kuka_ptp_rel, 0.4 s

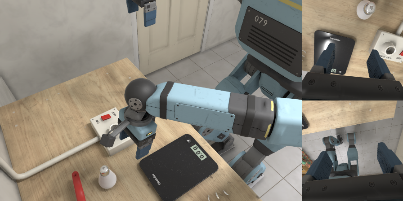R joints 95 46 -70 107 -79 112 -116, 534 -251 356, 0 0 -100, 0 -100 0, 94. L joints 96 13 -99 66 -92 80 -121, 755 61 184, 20 3 -98, 9 -100 -1, 67. Torso joints 306. Camera 904 383 750, -36 -56 -74, -84 55 -1

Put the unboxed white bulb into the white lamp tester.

R: PTP_REL {A1 0.04, A2 -0.02, A3 0.02, A4 0.08, A5 0.03, A6 0.02, A7 0.10}
L: PTP_REL {A1 -3.62, A2 -6.83, A3 -1.23, A4 -12.06, A5 -2.78, A6 -4.52, A7 -2.77}
